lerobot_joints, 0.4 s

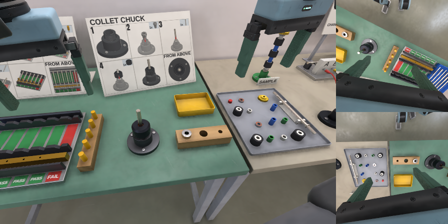R joints 13 132 36 108 130 -87 37, 436 -323 1070, 0 0 -100, 0 100 0, 110. L joints 133 21 -68 91 102 -115 75, 491 88 1062, 0 0 -100, 0 100 0, 110. Torso joints 330. Base. Camera 216 -28 1234, 67 -24 -70, -34 -94 0
{"right_j1.pos": 13.3, "right_j2.pos": 131.5, "right_j3.pos": 35.7, "right_j4.pos": 108.1, "right_j5.pos": 130.0, "right_j6.pos": -86.9, "right_j7.pos": 36.9, "right_grip.pos": 100, "left_j1.pos": 133.2, "left_j2.pos": 21.0, "left_j3.pos": -68.1, "left_j4.pos": 90.9, "left_j5.pos": 101.8, "left_j6.pos": -115.2, "left_j7.pos": 74.7, "left_grip.pos": 100, "t1.pos": 330.0, "forward.pos": 0.0, "left.pos": 0.0, "turn_left.pos": 0.0}

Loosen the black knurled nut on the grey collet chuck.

{"right_j1.pos": 13.7, "right_j2.pos": 131.5, "right_j3.pos": 35.7, "right_j4.pos": 108.5, "right_j5.pos": 130.1, "right_j6.pos": -87.0, "right_j7.pos": 37.2, "right_grip.pos": 100, "left_j1.pos": 133.3, "left_j2.pos": 21.3, "left_j3.pos": -68.0, "left_j4.pos": 91.6, "left_j5.pos": 102.0, "left_j6.pos": -115.2, "left_j7.pos": 75.1, "left_grip.pos": 100, "t1.pos": 330.0, "forward.pos": 63.1, "left.pos": -13.2, "turn_left.pos": -10.3}
